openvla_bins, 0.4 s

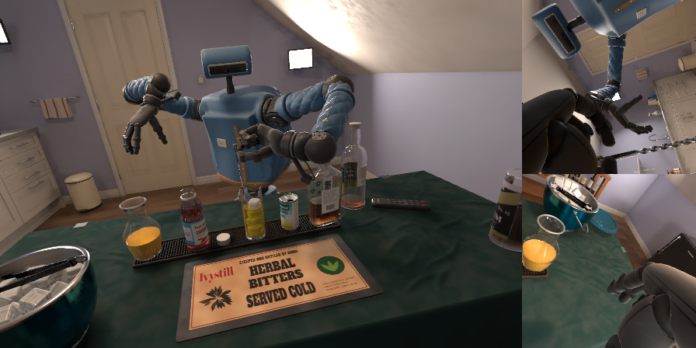R -383 -99 891, 9 92 37, -58 35 -73, 96, tips 17 -13 122, 29 106 123, 6 107 125, -18 107 121. L -66 -58 675, -96 29 2, 18 65 -74, 3, tips 17 -31 108, 25 -58 109, 6 -44 66, -13 -42 59. Camera 1218, -9 -93 -37

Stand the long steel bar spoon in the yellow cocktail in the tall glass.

128 128 128 128 128 128 255 128 128 128 128 128 128 128 128 128 128 128 128 128 128 128 128 128 128 108 128 145 138 129 110 138 128 128 132 128 129 131
